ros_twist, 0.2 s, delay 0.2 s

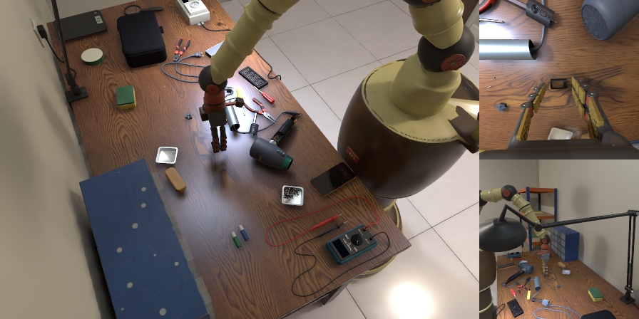R 575 -271 42, 0 -1 -100, 15 99 -1, 60. Camera 847 437 1020, -26 -50 -82, -90 44 1

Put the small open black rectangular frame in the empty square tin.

twist: {linear: {x: -0.001, y: -0.001, z: -0.023}, angular: {x: 0.00, y: 0.00, z: 0.00}}
gripper: {position: 0.060}
